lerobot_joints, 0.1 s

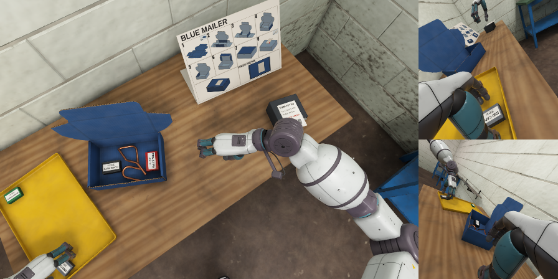R joints 34 58 -7 118 94 -59 -36, 607 -273 173, 18 29 -94, 47 81 34, 59, tips 21 18 153, 30 98 154, 6 98 154. L joints 49 85 -50 121 95 -38 -37, 504 350 41, 1 0 -100, -49 87 0, 74, tips 22 -10 153, 30 -105 155, 6 -105 155. Torso joints 467. Base. Camera 406 -161 978, 30 -13 -94, -41 -91 0
{"right_j1.pos": 33.7, "right_j2.pos": 58.3, "right_j3.pos": -6.6, "right_j4.pos": 117.9, "right_j5.pos": 94.0, "right_j6.pos": -58.5, "right_j7.pos": -35.7, "right_grip.pos": 50, "right_thumb_x.pos": 20.9, "right_thumb_y.pos": 18.3, "right_thumb_z.pos": 153.0, "right_index_x.pos": 29.8, "right_index_y.pos": 97.7, "right_index_z.pos": 154.3, "right_middle_x.pos": 5.6, "right_middle_y.pos": 98.2, "right_middle_z.pos": 154.2, "left_j1.pos": 49.4, "left_j2.pos": 84.8, "left_j3.pos": -50.5, "left_j4.pos": 121.1, "left_j5.pos": 94.6, "left_j6.pos": -38.4, "left_j7.pos": -37.2, "left_grip.pos": 62, "left_thumb_x.pos": 21.7, "left_thumb_y.pos": -10.5, "left_thumb_z.pos": 153.4, "left_index_x.pos": 29.9, "left_index_y.pos": -105.1, "left_index_z.pos": 154.8, "left_middle_x.pos": 5.9, "left_middle_y.pos": -105.0, "left_middle_z.pos": 154.5, "t1.pos": 467.3, "forward.pos": 0.0, "left.pos": 0.0, "turn_left.pos": 0.0}

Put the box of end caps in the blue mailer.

{"right_j1.pos": 33.7, "right_j2.pos": 58.3, "right_j3.pos": -6.6, "right_j4.pos": 117.9, "right_j5.pos": 94.0, "right_j6.pos": -58.5, "right_j7.pos": -35.8, "right_grip.pos": 50, "right_thumb_x.pos": 21.0, "right_thumb_y.pos": 18.9, "right_thumb_z.pos": 153.1, "right_index_x.pos": 29.7, "right_index_y.pos": 97.9, "right_index_z.pos": 154.3, "right_middle_x.pos": 5.6, "right_middle_y.pos": 98.3, "right_middle_z.pos": 154.2, "left_j1.pos": 48.8, "left_j2.pos": 84.3, "left_j3.pos": -50.8, "left_j4.pos": 120.6, "left_j5.pos": 93.9, "left_j6.pos": -37.8, "left_j7.pos": -37.4, "left_grip.pos": 48, "left_thumb_x.pos": 21.7, "left_thumb_y.pos": -19.9, "left_thumb_z.pos": 153.4, "left_index_x.pos": 29.9, "left_index_y.pos": -97.6, "left_index_z.pos": 154.8, "left_middle_x.pos": 5.8, "left_middle_y.pos": -97.0, "left_middle_z.pos": 154.5, "t1.pos": 467.3, "forward.pos": 0.0, "left.pos": 0.0, "turn_left.pos": 0.0}
